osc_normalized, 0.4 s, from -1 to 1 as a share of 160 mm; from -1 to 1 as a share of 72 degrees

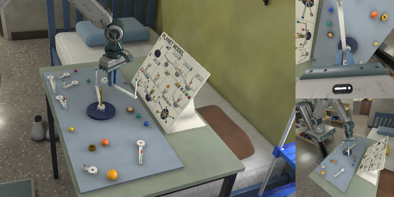R 604 -37 172, 0 0 -100, -84 -55 0, 11. Base. Camera 327 -1138 865, 31 77 -56, 95 -31 9

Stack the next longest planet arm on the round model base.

[-0.005, -0.049, -0.051, 0.002, -0.001, -0.077, 1.00, 0.000, 0.000, 0.000]
